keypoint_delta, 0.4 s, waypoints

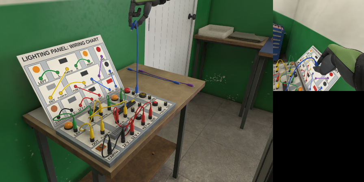R -9 159 864, -34 91 -24, -93 -37 -8, 0, tips 17 38 124, 15 59 126, 6 45 62, -10 43 55. Camera 1332, 0 47 88, 100 -1 0

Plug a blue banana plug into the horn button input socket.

R503516529535486442534489440t501515495i503485495m500500500r500499500
